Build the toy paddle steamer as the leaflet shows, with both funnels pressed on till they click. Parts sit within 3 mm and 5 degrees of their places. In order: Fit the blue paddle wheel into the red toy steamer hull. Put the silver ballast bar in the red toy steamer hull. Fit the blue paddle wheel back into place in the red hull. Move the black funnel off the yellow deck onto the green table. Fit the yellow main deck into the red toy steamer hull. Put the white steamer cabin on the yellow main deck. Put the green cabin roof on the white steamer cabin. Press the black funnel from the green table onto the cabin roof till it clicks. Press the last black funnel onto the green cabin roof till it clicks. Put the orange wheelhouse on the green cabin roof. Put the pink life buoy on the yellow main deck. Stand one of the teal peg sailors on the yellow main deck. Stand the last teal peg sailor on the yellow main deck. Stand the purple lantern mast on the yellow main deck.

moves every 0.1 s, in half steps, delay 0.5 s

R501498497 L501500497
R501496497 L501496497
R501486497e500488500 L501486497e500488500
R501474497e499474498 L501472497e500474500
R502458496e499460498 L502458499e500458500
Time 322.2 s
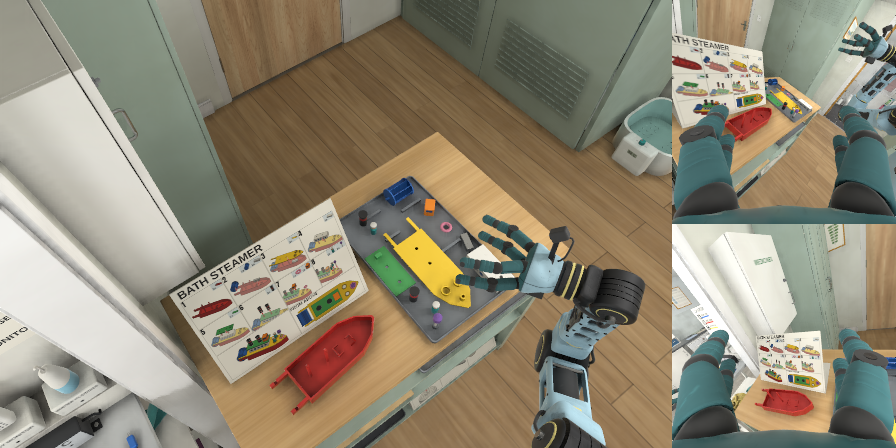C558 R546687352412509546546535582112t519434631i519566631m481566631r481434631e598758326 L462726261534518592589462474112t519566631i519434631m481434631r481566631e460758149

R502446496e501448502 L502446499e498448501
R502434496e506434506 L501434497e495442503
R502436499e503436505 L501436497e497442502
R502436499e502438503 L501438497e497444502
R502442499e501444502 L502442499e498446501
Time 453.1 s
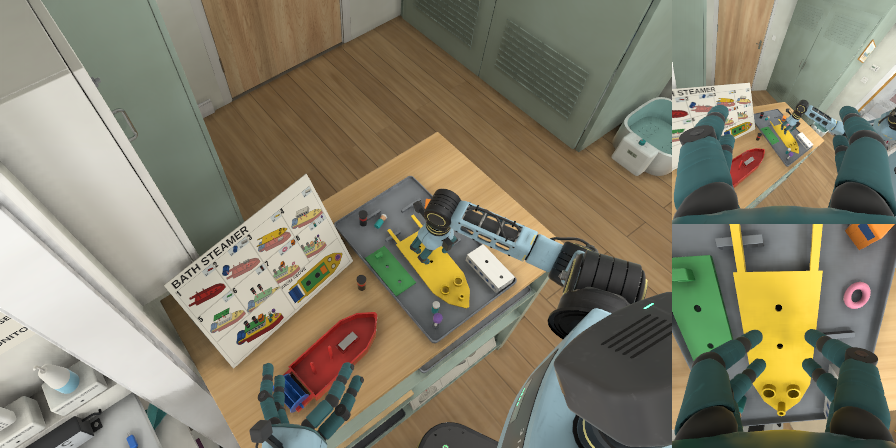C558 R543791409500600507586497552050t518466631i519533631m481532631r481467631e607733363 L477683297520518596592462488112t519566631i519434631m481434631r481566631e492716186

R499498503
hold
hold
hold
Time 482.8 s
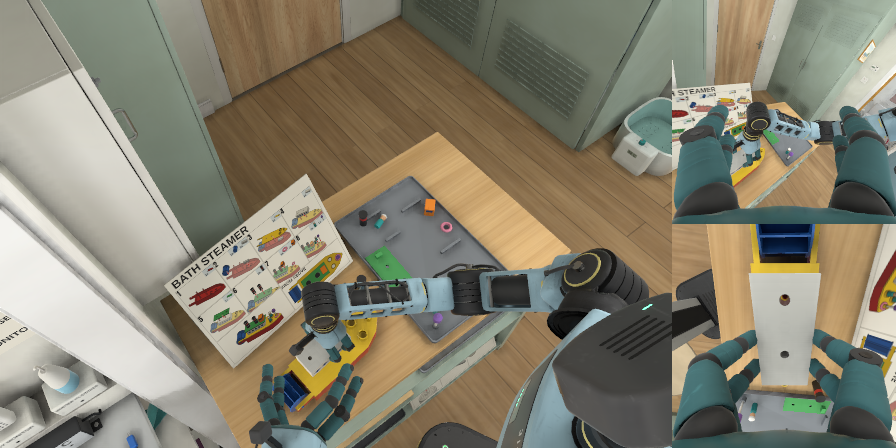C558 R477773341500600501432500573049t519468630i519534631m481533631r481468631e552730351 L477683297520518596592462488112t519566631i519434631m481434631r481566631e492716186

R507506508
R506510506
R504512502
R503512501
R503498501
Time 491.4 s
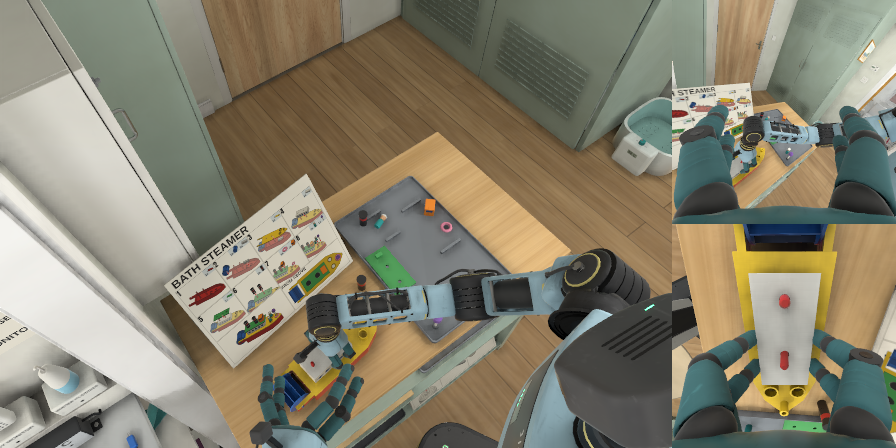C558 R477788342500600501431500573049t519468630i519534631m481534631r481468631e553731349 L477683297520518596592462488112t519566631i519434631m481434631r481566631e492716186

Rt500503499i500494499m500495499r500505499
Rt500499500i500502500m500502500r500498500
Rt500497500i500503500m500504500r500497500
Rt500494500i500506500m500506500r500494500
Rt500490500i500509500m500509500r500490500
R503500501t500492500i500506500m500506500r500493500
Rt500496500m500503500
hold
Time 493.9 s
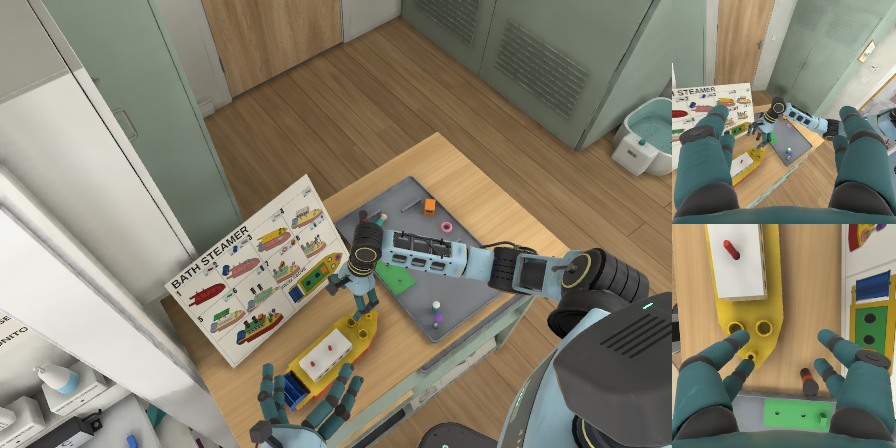C558 R490782373478596481436500577070t519457630i519543631m481543631r481457631e575734364 L477683297520518596592462488112t519566631i519434631m481434631r481566631e492716186

R541518589487508521500
R531518567491506517500
R525516548494504510500
R516512528497502506500
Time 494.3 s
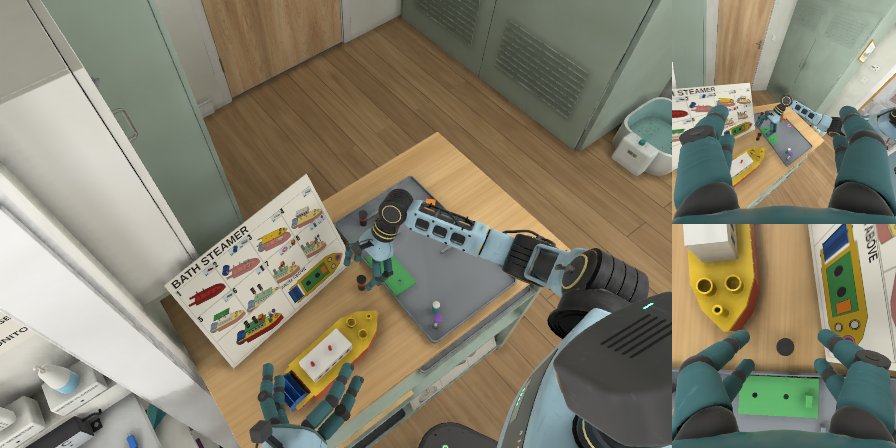C558 R498784393462588471439500580070t519457630i519543631m481543631r481457631e584732369 L477683297520518596592462488112t519566631i519434631m481434631r481566631e492716186

R508506514
hold
hold
hold
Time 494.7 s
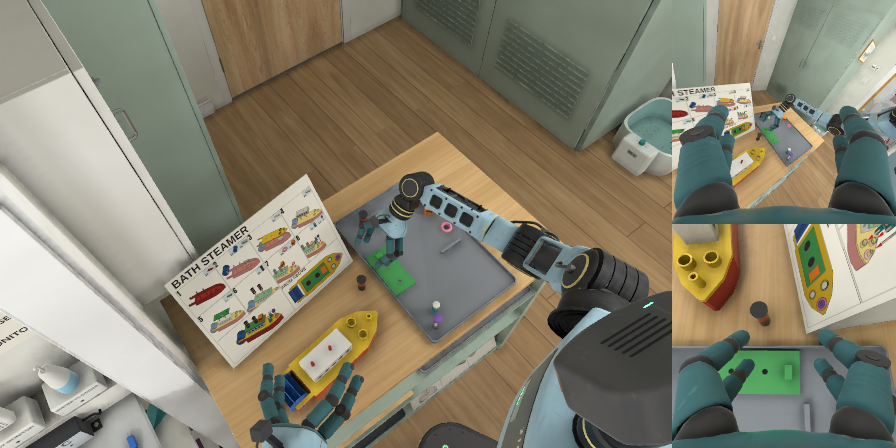C558 R505787408451580465442500582070t519457630i519543631m481543631r481457631e584729372 L477683297520518596592462488112t519566631i519434631m481434631r481566631e492716186

hold
hold
R501500497
R500498496
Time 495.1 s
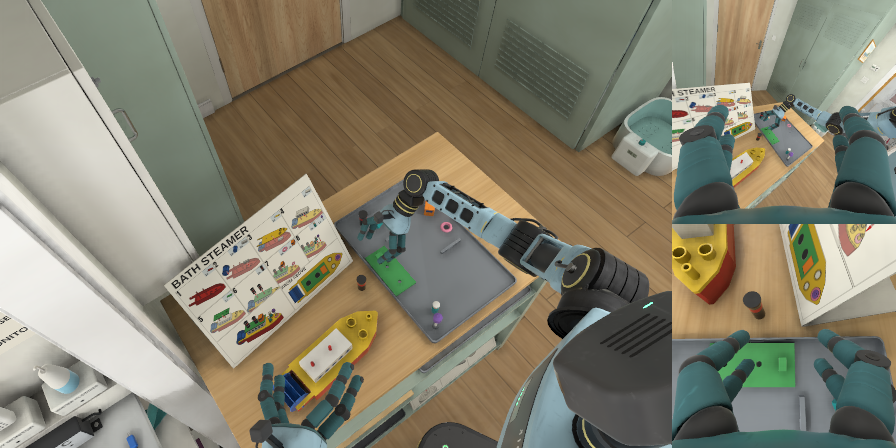C558 R506788411449578465443500582070t519457630i519543631m481543631r481457631e583728373 L477683297520518596592462488112t519566631i519434631m481434631r481566631e492716186

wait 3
Rt500504500i500497500m500497500r500503500
R501502497t500513500i500487500m500488500r500513500
R502506496t500513500m500488500
R502510495t500512500i500488500m500488500r500512500
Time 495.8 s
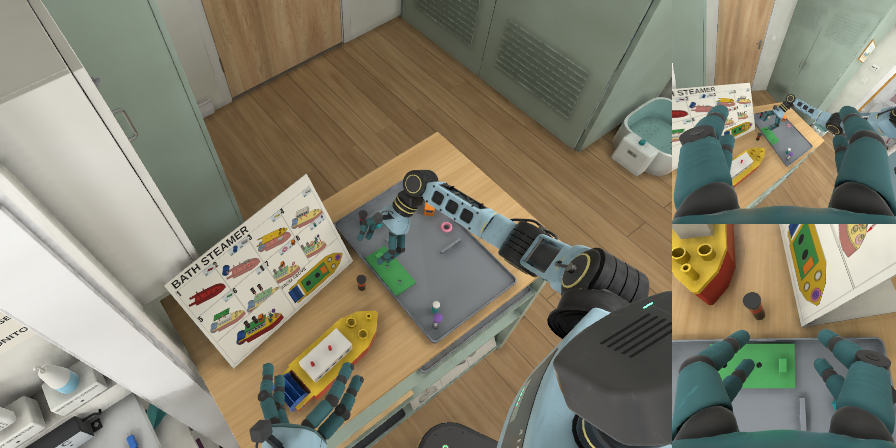C558 R506788410449579465443500582070t519457630i519543631m481543631r481457631e583728373 L477683297520518596592462488112t519566631i519434631m481434631r481566631e492716186

R502510496t500510501i500489500m500488500r500511500
R501512497t500506499i500491498m500490498r500509498
R501512497t500501500i500499500m500499500r500501500
R501512497498500501500t500506499i500491498m500491498r500509498
R501512497t500517495i500476492m500475491r500524492
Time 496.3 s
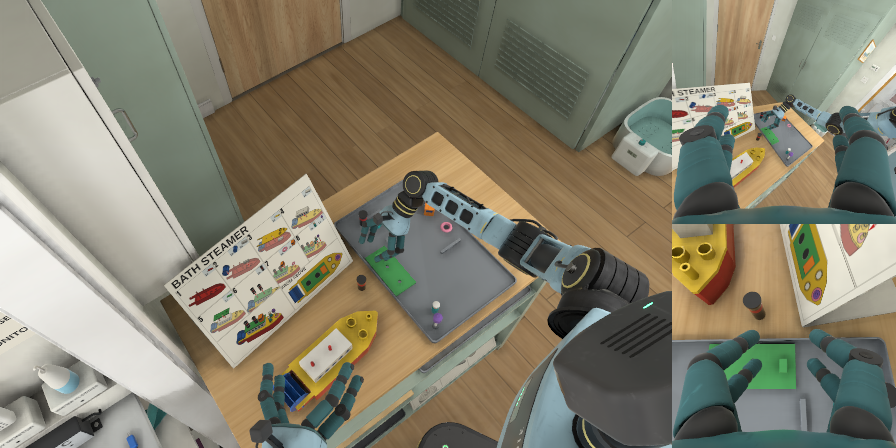C558 R506789410449579465443500582048t519469631i519533631m481533631r481468631e583728373 L477683297520518596592462488112t519566631i519434631m481434631r481566631e492716186

R501512497t500501500i500498500m500498500r500502500
R502512499t500495502i500506503m500507503r500493503
R502510499t500491503i500512504m500513504r500488504
R502510499
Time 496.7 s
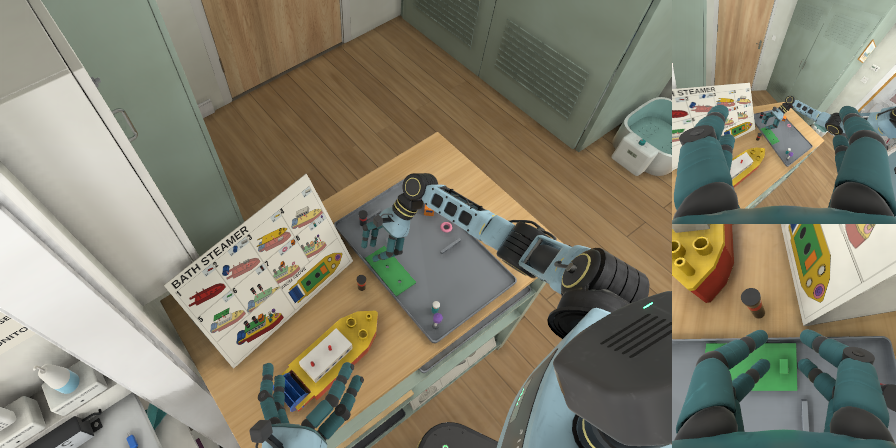C558 R506791410449578465443500582033t519475630i519525630m481525630r481476630e582728373 L477683297520518596592462488112t519566631i519434631m481434631r481566631e492716186

R502512499
R502512499
R501512497
R502512496
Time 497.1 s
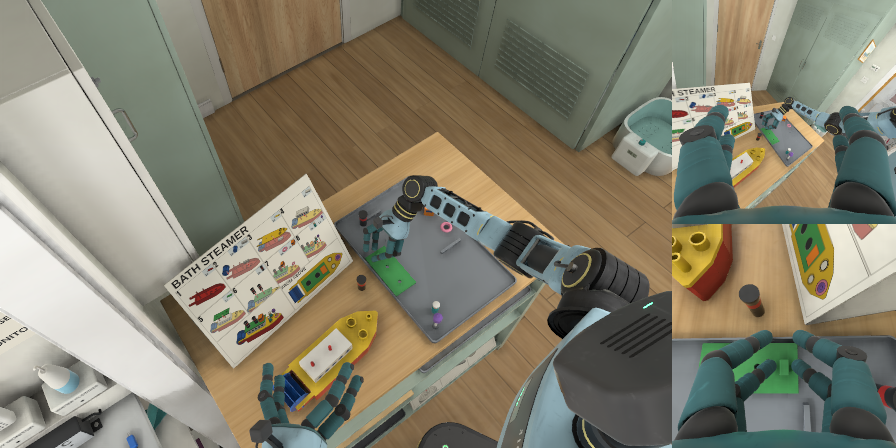C558 R506794410449578464443500582024t519479630i519519630m481519630r481481630e580728373 L477683297520518596592462488112t519566631i519434631m481434631r481566631e492716186

R501512497
R502512499
R502510499
R502498499
